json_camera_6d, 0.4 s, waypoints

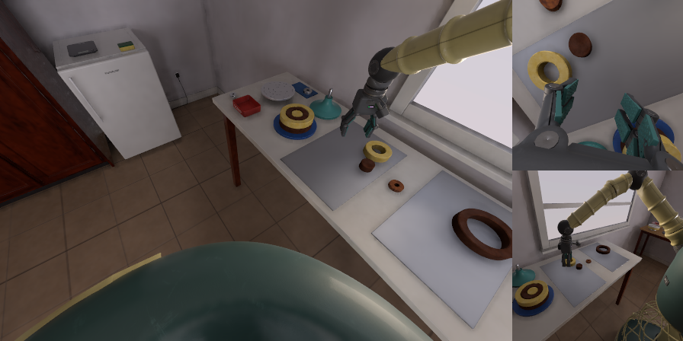R 365 -149 731, 2 61 79, -99 -7 9, 74. Camera 602, 0 -62 -79
{"arm": {"position": [0.365, -0.149, 0.731], "rotation": [-0.109, 0.786, -0.608, -0.994, -0.071, 0.085], "gripper": 0.074}}

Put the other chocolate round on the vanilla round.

{"arm": {"position": [0.412, -0.083, 0.704], "rotation": [-0.244, 0.765, -0.596, -0.970, -0.189, 0.155], "gripper": 0.074}}
